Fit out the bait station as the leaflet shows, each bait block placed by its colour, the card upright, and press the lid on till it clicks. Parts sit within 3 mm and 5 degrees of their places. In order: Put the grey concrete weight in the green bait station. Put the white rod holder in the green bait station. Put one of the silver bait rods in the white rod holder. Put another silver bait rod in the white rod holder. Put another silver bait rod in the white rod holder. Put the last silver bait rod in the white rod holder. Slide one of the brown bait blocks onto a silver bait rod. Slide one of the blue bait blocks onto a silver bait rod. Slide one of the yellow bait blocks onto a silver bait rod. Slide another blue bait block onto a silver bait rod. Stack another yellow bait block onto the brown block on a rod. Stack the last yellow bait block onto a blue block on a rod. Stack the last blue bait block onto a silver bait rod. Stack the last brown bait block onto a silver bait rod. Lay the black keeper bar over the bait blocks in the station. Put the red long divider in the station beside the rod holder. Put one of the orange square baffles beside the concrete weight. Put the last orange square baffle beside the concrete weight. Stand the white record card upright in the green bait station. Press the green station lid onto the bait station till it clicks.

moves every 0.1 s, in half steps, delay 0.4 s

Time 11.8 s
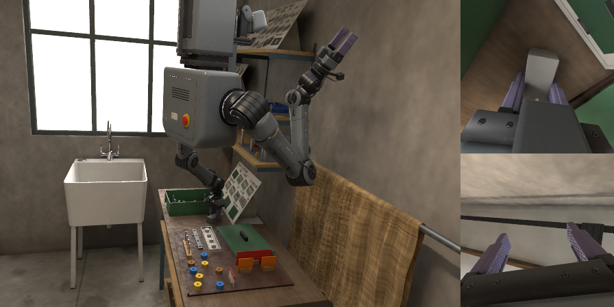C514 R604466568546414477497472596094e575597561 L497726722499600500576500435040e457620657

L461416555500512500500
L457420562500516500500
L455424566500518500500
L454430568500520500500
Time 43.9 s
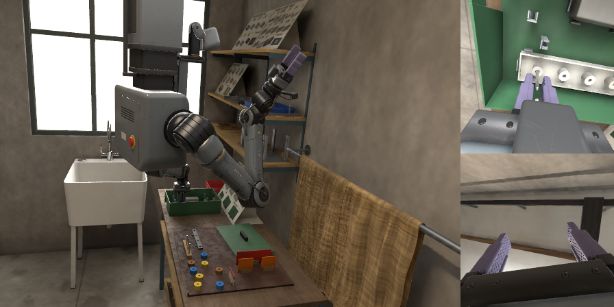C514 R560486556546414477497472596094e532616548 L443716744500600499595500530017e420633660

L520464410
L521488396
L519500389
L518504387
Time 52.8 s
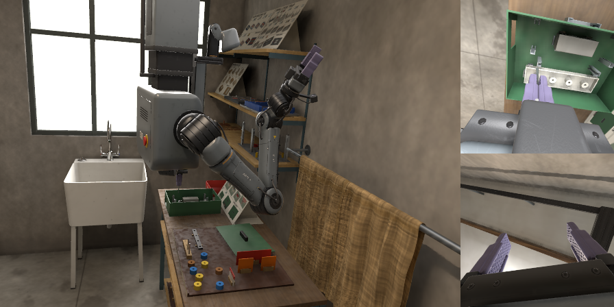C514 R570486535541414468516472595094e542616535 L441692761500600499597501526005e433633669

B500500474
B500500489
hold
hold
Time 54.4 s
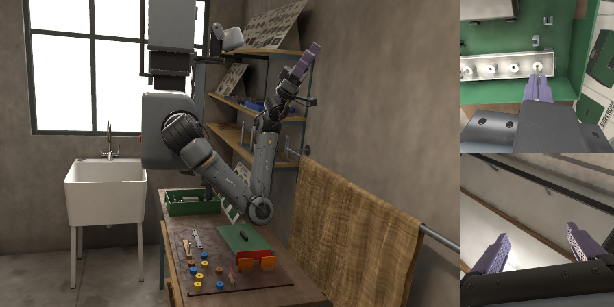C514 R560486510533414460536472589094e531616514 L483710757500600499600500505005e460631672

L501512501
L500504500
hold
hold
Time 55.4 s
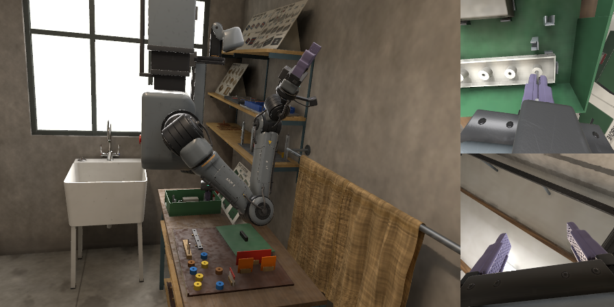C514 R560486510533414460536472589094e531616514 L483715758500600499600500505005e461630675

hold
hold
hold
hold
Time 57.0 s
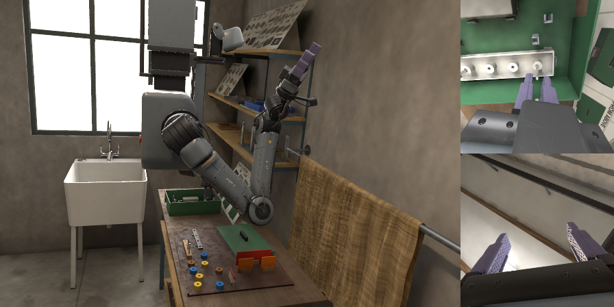C514 R560486510533414460536472589094e531616514 L484705755500600500600500505017e458635666

L526502399499494499500
L522504397499494499500
L522504397499494501500
L519504397499492501500
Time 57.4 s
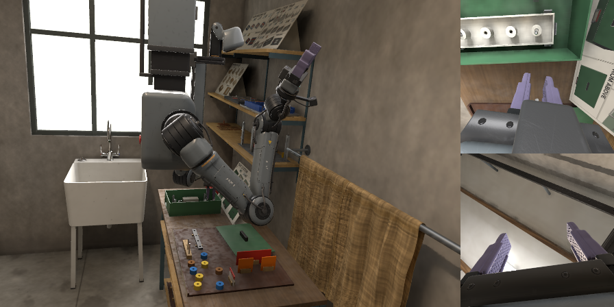C514 R560486510533414460536472589094e531616514 L489702735499600500600501509024e454641648

L516504397500492500500
L514504394499492499500
L511502394499492499500
L509502398500494500500
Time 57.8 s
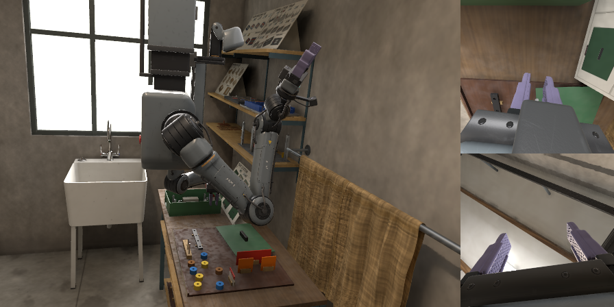C514 R560486510533414460536472589094e531616514 L494702712499600500599501514024e445643633

L505504400499494501500
L504504398497492500500
L504502395499492499500
L504500395500494500500
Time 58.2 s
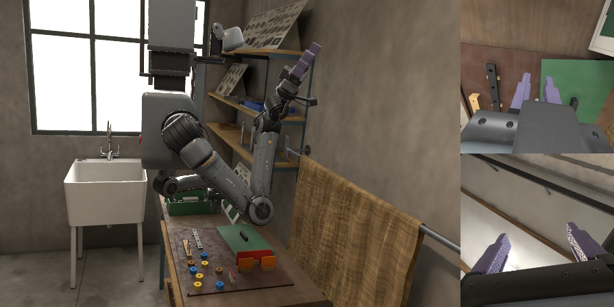C514 R561486510533414460536472589094e531616514 L497703689500600500598500520024e433642623

L502500400500494500500
L499502402
L495504401499496499500
L491506405
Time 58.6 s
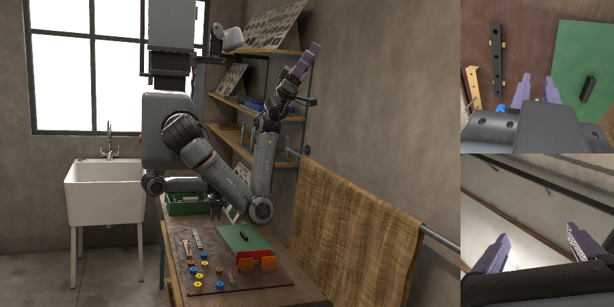C514 R560486510533414460536472589094e531616514 L498703666500600500597500525024e420638621

L493512428499498501500
L496518455499498501500
L499512479
hold
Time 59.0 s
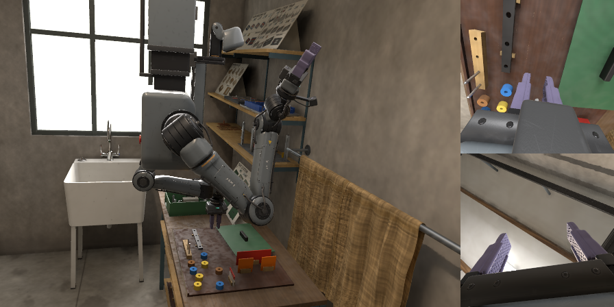C514 R560486510533414460536472589094e531616514 L497704643500600500596500529024e411635628

L500500500
L500500500
B499500500
B491499500
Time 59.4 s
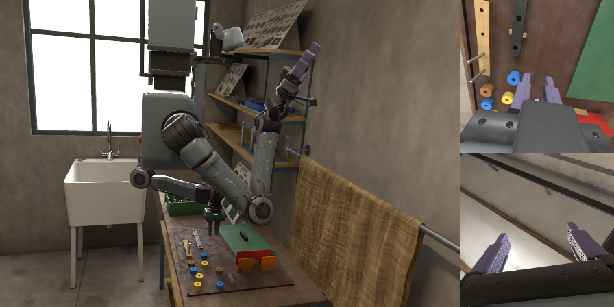C514 R560486510533414460536472589094e531616514 L496707635500600499595500530024e411635629

B476498500
B461497500
B452496500
B451496500
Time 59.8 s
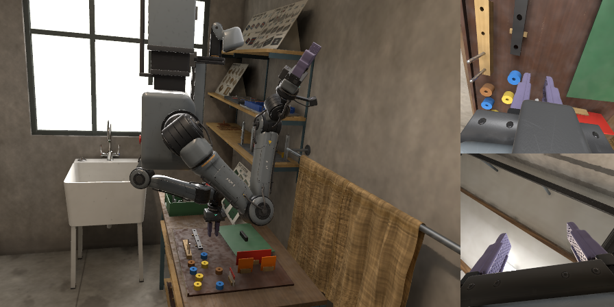C514 R560486510533414460536472589094e531616514 L496707635500600499595500530024e411635629

B456497500
B468498500
B484499500
hold
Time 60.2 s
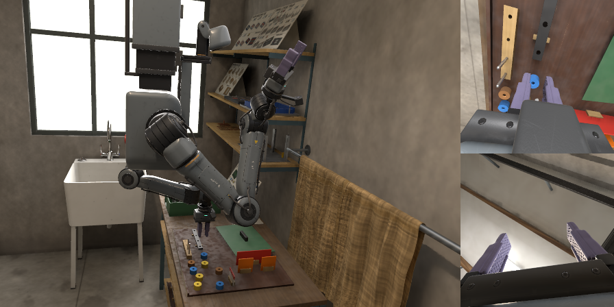C514 R543486505533414460536472589094e511616509 L478707630500600499595501530024e391635623

hold
hold
hold
hold
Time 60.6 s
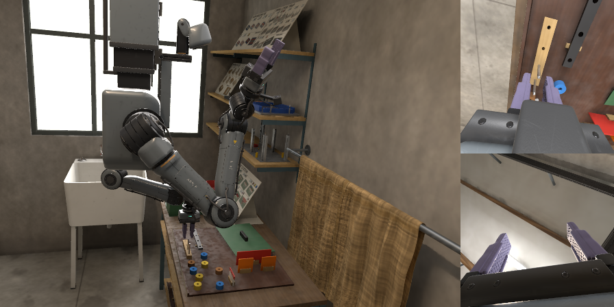C514 R531486502533414460536472589094e502616506 L467707627500600499595500530024e382635621

hold
L500490500
L499482499
L500484500
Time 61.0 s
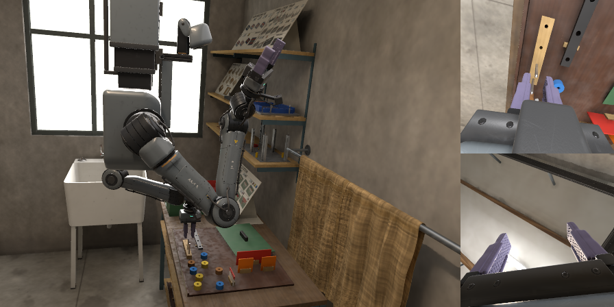C514 R532486502533414460536472589094e503616506 L468707627500600499595500530024e383635621

L499490499
L499496499
hold
hold
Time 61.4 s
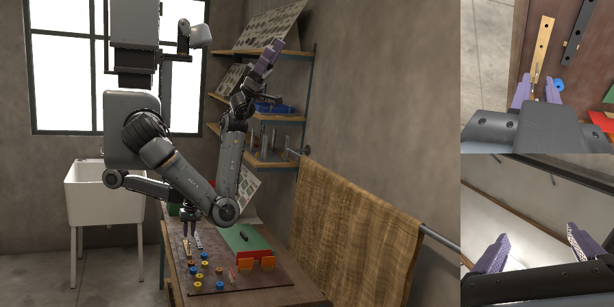C514 R532486502533414460536472589094e503616506 L468704627500600499595500530024e382635625

hold
hold
L499512501
L500526503
L500540500499500499500
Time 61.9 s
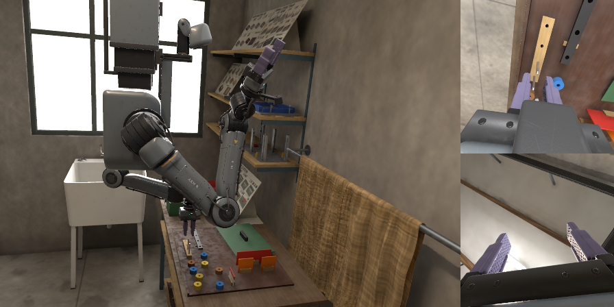C514 R532486502533414460536472589094e503616506 L467704627500600499595500530024e382635625

L501546501
L500542500
L500528500
L500514500
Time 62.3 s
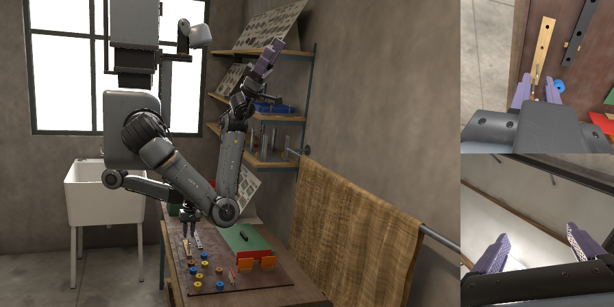C514 R532486502533414460536472589094e503616506 L467709627500600499595500530024e383635617

hold
hold
L500498500500500500476
hold
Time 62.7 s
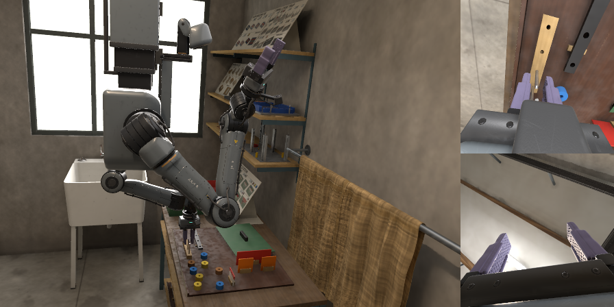C514 R532486502533414460536472589094e503616506 L467715627500600499595500530024e385635609

L500500500
hold
hold
hold
hold
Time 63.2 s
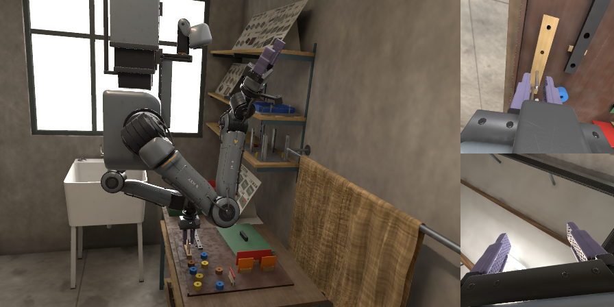C514 R532486502533414460536472589094e503616506 L467715627500600499595500530022e385635609

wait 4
L501500499
hold
hold
L501478501
L500456506
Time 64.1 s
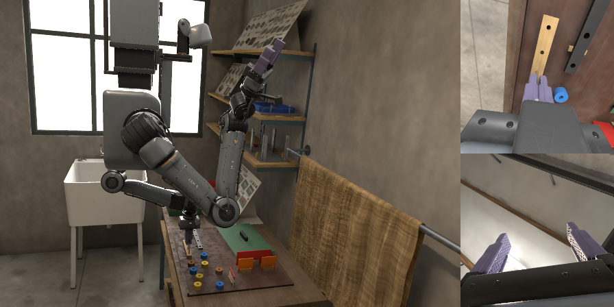C514 R532486502533414460536472589094e503616506 L467715627500600499595500530005e385635609

L503442524
L508438547
L510454575
L511476599
